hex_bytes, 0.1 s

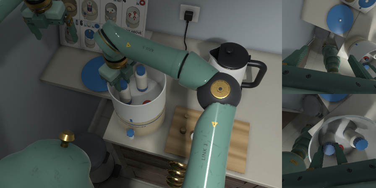R -100 672 433, 0 100 0, 65 0 76, 29. L -298 566 549, 0 100 0, 99 0 -14, 110. Camera 919, -5 86 50, 100 6 0

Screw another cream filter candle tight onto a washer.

800800800800800849FFF800800800800800800000
